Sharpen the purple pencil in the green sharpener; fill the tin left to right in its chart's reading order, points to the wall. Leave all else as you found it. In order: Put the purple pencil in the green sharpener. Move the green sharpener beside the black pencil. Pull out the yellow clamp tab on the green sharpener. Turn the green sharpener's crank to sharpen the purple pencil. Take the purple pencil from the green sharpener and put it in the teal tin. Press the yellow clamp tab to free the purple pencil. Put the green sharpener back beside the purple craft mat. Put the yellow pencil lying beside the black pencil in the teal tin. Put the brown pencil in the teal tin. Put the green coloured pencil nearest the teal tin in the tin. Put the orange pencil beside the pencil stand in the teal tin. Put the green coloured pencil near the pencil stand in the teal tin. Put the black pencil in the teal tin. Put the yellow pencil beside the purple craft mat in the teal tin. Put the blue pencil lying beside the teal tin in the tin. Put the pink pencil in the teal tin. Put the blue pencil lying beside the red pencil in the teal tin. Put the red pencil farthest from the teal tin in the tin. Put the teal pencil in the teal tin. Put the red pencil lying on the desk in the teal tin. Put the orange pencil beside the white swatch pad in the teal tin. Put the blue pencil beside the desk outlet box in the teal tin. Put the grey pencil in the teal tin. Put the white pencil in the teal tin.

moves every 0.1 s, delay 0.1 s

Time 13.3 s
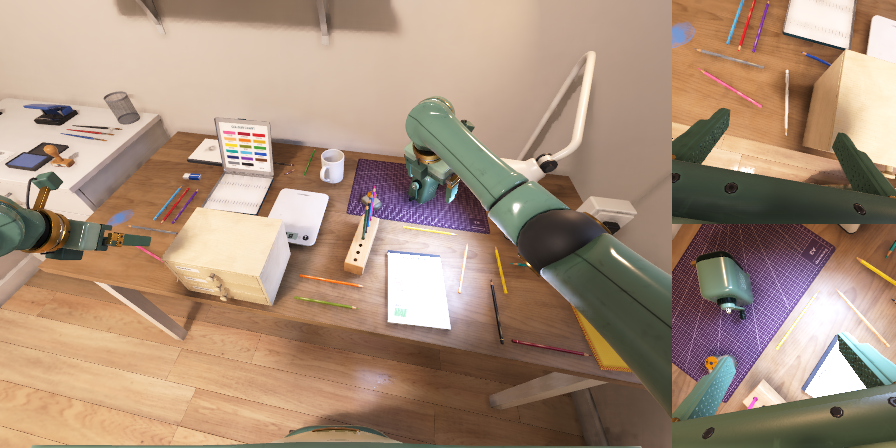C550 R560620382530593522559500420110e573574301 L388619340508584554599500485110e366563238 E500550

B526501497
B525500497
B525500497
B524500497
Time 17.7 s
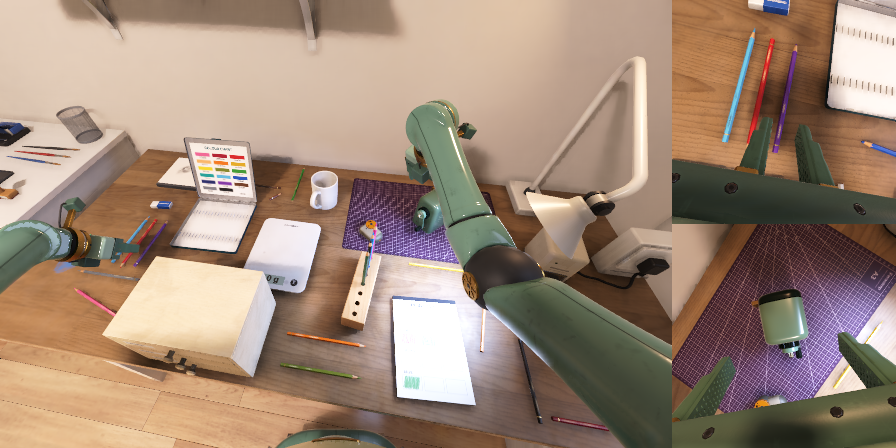C550 R560620379530593522559500420110e557585297 L370647353508584553599500484026e377581255 E500550

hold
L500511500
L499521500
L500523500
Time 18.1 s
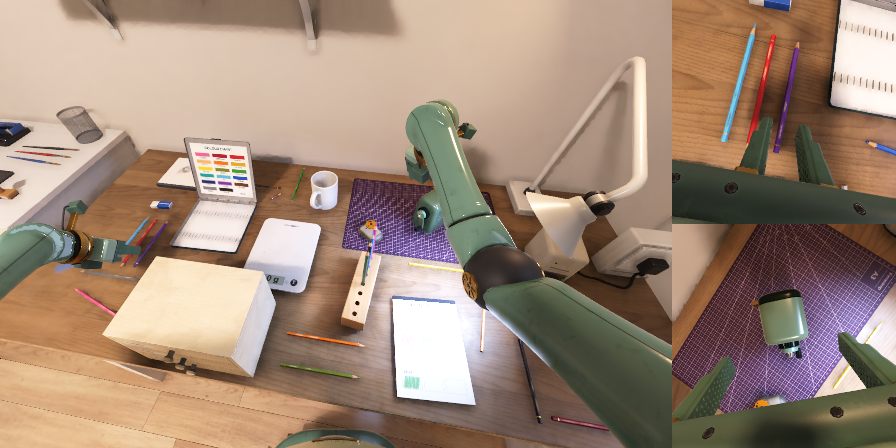C550 R560620379530593522559500420110e557585297 L370650353508584553599500484026e378582255 E500550

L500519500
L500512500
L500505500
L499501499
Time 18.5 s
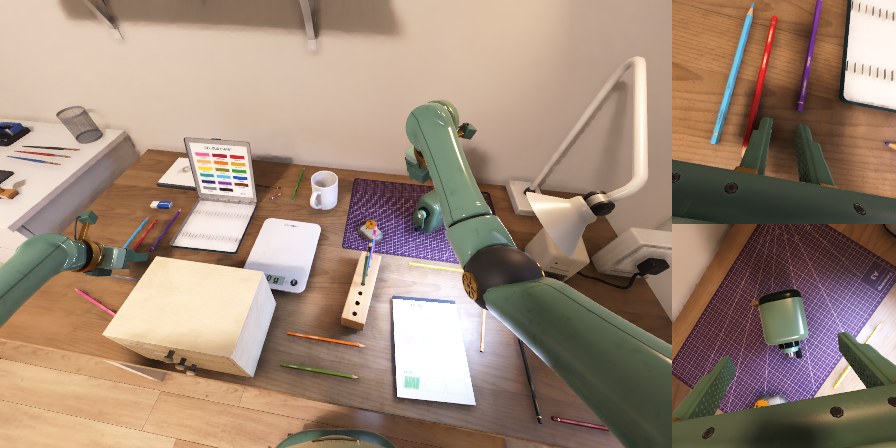C550 R560620379530593522559500420110e557585297 L370657353508584553599500485026e382586258 E500550

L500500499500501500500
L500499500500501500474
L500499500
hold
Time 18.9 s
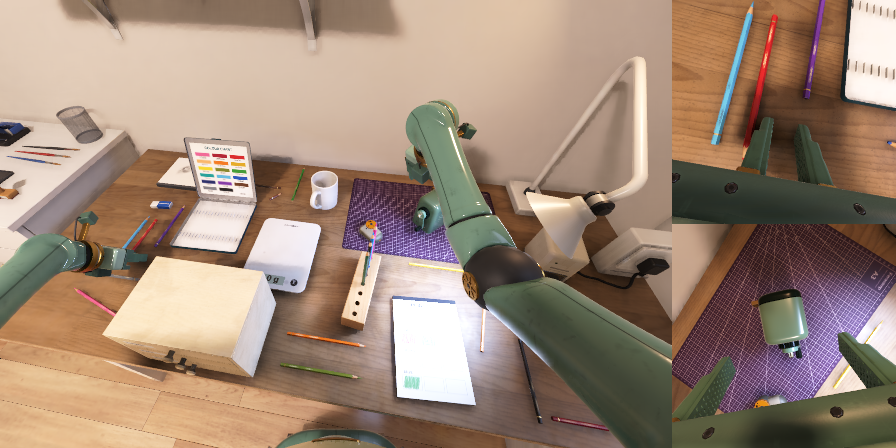C550 R560620379530593522559500420110e557585297 L370658353509584553599500484008e382586258 E500550

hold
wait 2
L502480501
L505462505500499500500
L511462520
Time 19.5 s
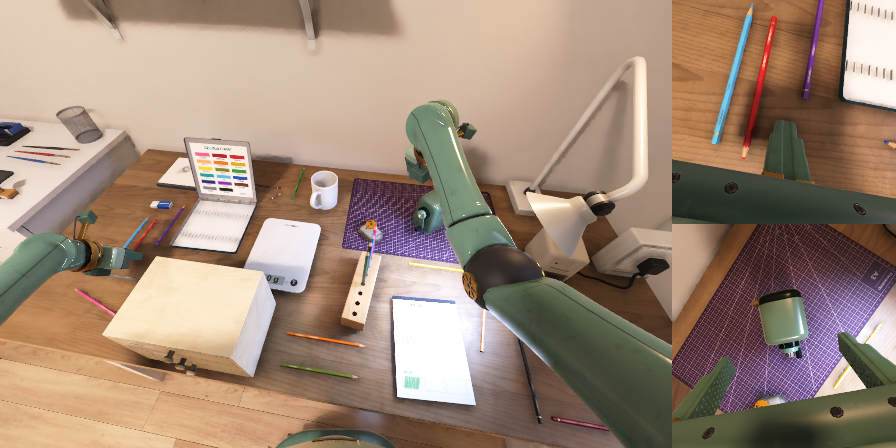C550 R560620379530593522559500420110e557585296 L370655353509584553599500484000e381585257 E500550

L518473534500499500526
L518494534
L513510525
L507510512
